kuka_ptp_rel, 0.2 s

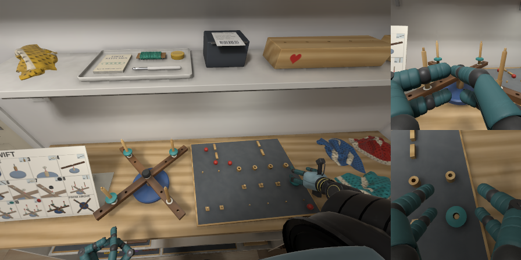R joints -48 19 43 103 55 -30 75, 264 -602 83, 65 -34 -68, -46 -89 0, 54, tips 19 -35 131, 19 35 131, -19 35 131, -19 -35 131. L joints -51 20 -13 115 -2 37 95, 319 134 193, 89 -43 16, -43 -90 0, 0, tips 1 0 133, 19 -13 105, -19 -13 106, -19 13 105. Torso joints 823. Base. Head -24 46. Camera 123 -34 724, 64 -28 -72, -41 -91 0

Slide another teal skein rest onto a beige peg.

R: PTP_REL {A1 1.87, A2 0.16, A3 -2.15, A4 -4.38, A5 0.76, A6 3.03, A7 -1.93}
R: GRIP(53.9)
L: GRIP(0.4)
